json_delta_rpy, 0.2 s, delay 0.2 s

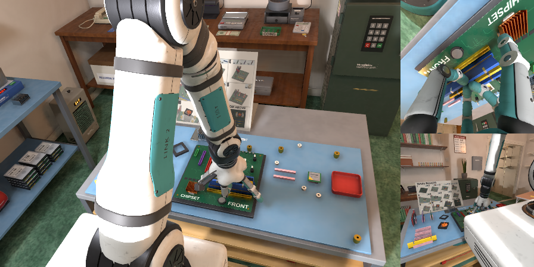R 464 -40 65, 26 2 -96, 96 -2 26, 5, tips 0 -10 133, 89 -29 146, 6 9 133, -6 9 134, -96 -31 142. Base. Camera -115 -197 792, 70 28 -65, 29 -95 -10

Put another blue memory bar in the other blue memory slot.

{"arm": {"position": {"x": -0.6, "y": -0.4, "z": -2.0}, "rotation": {"roll": 0.1, "pitch": 0.4, "yaw": 0.0}, "grip": 0.00}}
